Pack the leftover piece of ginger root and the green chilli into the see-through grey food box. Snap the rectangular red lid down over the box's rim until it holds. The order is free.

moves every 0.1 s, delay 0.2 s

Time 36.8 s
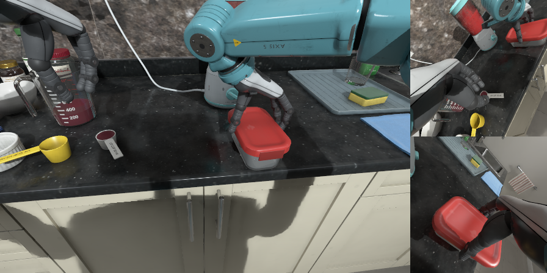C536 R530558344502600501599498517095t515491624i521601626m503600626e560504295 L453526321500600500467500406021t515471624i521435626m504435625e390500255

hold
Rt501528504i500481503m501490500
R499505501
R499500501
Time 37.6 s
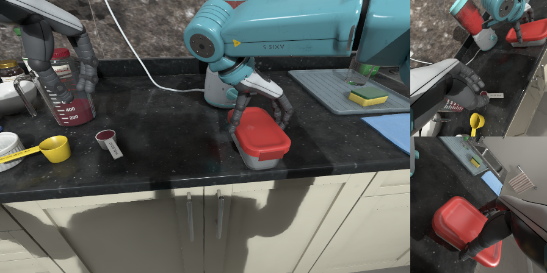C536 R530558344502600500599498517094t515491624i522601626m504600625e560503294 L453526321500600500467500406021t515471624i521435626m504435625e390500255

hold
hold
R500503500
R500505500
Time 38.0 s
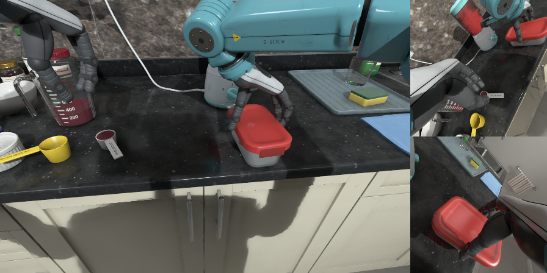C536 R530556344502600501599498517094t515491624i522601626m504600625e560503294 L453526321500600500467500406021t515471624i521435626m504435625e390500255

R500505500
R500503500t501520503i499487502m500492500
Rt500507502i500496501m500497500
R500500500500501500500t500499500i500501500m500501500
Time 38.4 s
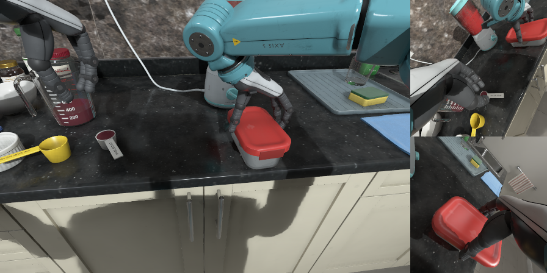C536 R530558344502600501599498517094t515491624i522601626m504600625e560504294 L453526321500600500467500406021t515471624i521435626m504435625e390500255

Rt500499500i500501500m500502500
R500500500t500499500i500501500m500502500
Rt500499500i500501500m500502500
Rt500496498i500505498m500506499
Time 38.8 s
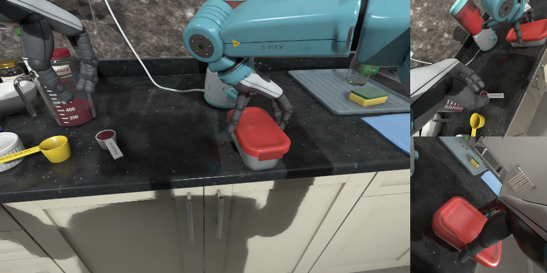C536 R530558344502600501599498516096t515489623i522603625m504602625e560504295 L453526321500600500467500406021t515471624i521435626m504435625e390500255

Rt500493496i500509496m500507498
Rt500496498i500510495m500506498
Ri500505497
hold
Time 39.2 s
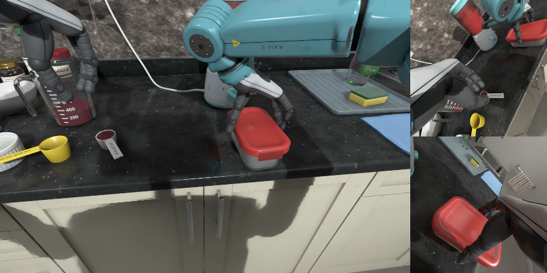C536 R530558344502600501599498516096t515484621i522607624m504608624e560504295 L453526321500600500467500406021t515471624i521435626m504435625e390500255

hold
R500488500 Lt500503501i500497500m500497500
R501475499 Lt500508501i500491500m500492500
R503463496e498479488 Lt500513500i500486500m500487500
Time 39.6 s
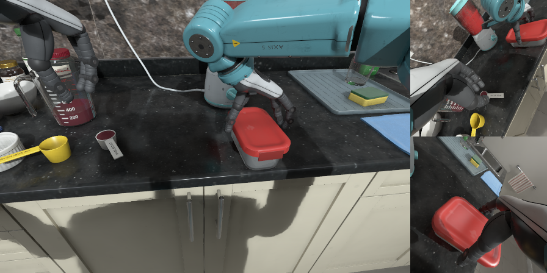C536 R530558344502600500599498516096t515484621i521607624m504610623e559503294 L453526321500600500467500406021t515471624i521435626m504435625e390500255

R506458492e499472483 Lt500517500i500483500m500484500
R513461485 Lt500518500i500483500m500483500
R519469478 Lt500519500i500483500m500482500
R520479477 Lt500518500i500483500m500482500
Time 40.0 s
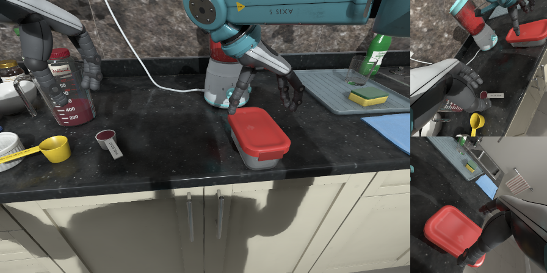C536 R531544343502600501599498516096t515484621i521607624m504610623e559496290 L453526321500600500467500406046t515483625i521422626m504422626e390500255

R516486481e519485486 Lt500517498i500486499m500483500
R509493489 Li500490498
Lm500494499
hold
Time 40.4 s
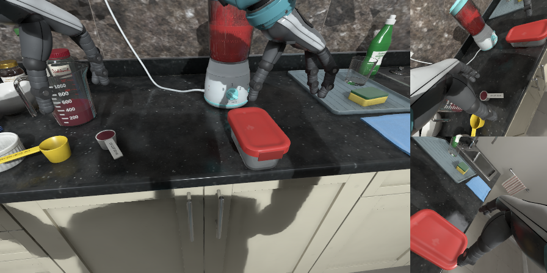C536 R539534334502600501599498516096t515484621i521607624m504610623e568488284 L453526321500600500467500406092t515506625i521399626m504400626e390500255

hold
R500500500
hold
hold
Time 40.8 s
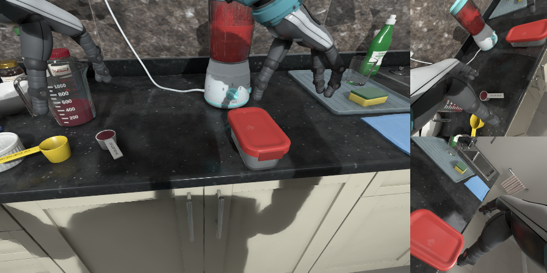C536 R539533333502600501599498516096t515484621i521607624m504610623e569487283 L453526321500600500467500406096t515512623i521395624m504394625e390500255

hold
hold
hold
hold
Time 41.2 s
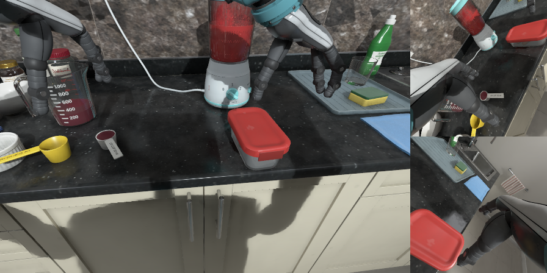C536 R539533333502600501599498516096t515484621i521607624m504610623e569487283 L453526321500600500467500406096t515512623i521395624m504394625e390500255

hold
hold
hold
hold
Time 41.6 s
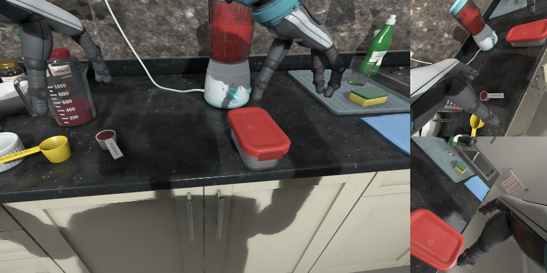C536 R539533333502600501599498516096t515484621i521607624m504610623e569487283 L453526321500600500467500406096t515512623i521395624m504394625e390500255

hold
hold
hold
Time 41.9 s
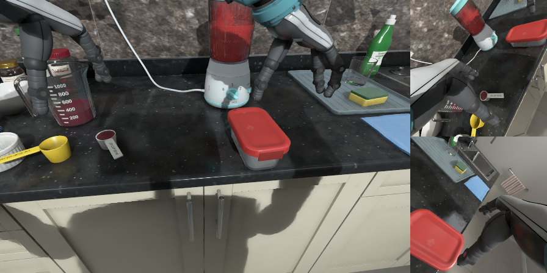C536 R539533333502600501599498516096t515484621i521607624m504610623e569487283 L453526321500600500467500406096t515512623i521395624m504394625e390500255

hold
hold
hold
hold
hold
hold
hold
hold
hold
hold
hold
hold
hold
hold
Ri500503498
hold
hold
Ri500504498
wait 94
Ri500502499
hold
hold
Ri500503498
done
